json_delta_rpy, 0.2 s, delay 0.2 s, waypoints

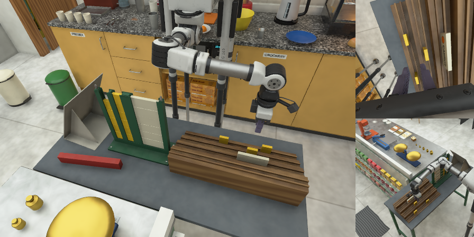R 607 378 179, 0 0 -100, 100 0 0, 26. Base. Camera 1222 302 803, -65 -27 -71, -32 95 -6

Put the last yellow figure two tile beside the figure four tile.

{"arm": {"position": {"x": -15.3, "y": 49.6, "z": -57.9}, "rotation": {"roll": 0.3, "pitch": -0.6, "yaw": 0.5}}}
